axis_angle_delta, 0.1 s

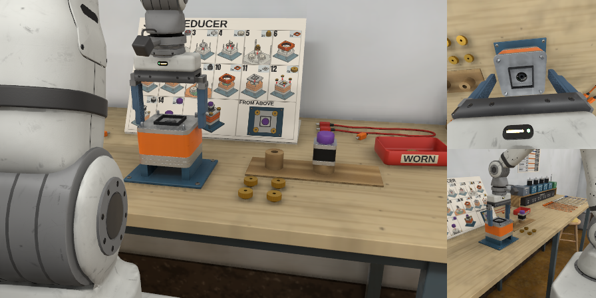R 499 48 107, 0 0 -100, 0 100 0, 110. Base. Camera -222 -220 334, 91 21 -35, 22 -97 -1

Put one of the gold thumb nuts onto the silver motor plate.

position: 0.0 0.0 0.7
